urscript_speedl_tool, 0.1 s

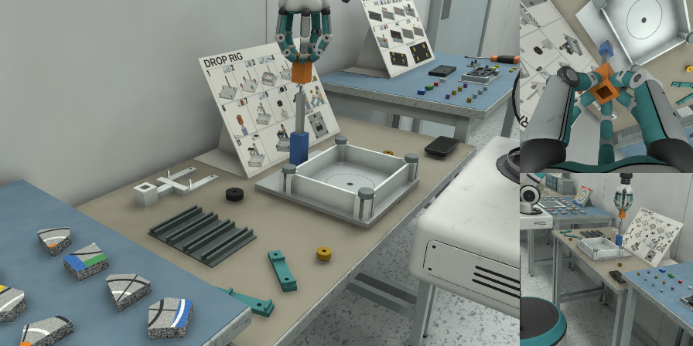R 91 186 1003, 0 100 1, -60 1 -80, 29, tips 0 -24 147, 20 -7 147, 12 18 146, -12 17 146, -22 -7 146. Base. Camera 471, 0 42 91, 100 0 0

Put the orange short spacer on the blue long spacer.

speedl(in_tool([0.000, 0.002, 0.023, 0.00, 0.00, 0.00]), a=5)
rq_move(232)
set_thumb([0.000, 0.000, 0.000])
set_index([0.000, 0.000, 0.000])
set_middle([0.000, 0.000, 0.000])
set_ring([0.000, 0.000, 0.000])
set_little([0.000, 0.000, 0.000])
set_base([0.000, 0.000, 0.00])
